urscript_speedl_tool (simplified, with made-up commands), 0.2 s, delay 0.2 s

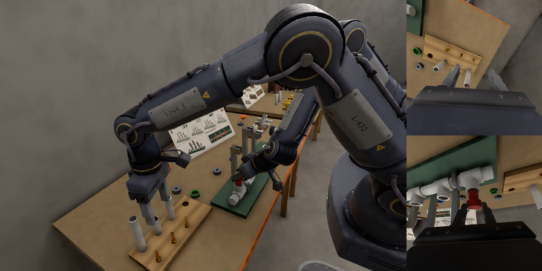R 86 496 641, -46 71 52, -75 0 -66, 34. L -147 387 393, 0 100 0, -27 0 -96, 68. Base. Camera 628, -4 45 89, 100 9 0

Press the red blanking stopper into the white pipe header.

right: speedl(in_tool([0.020, 0.001, 0.016, 0.00, 0.00, 0.00]), a=5)
right: rq_move(199)
left: speedl(in_tool([0.000, 0.000, 0.000, 0.00, 0.00, 0.00]), a=5)
left: rq_move(97)
set_base([0.000, 0.000, 0.00])
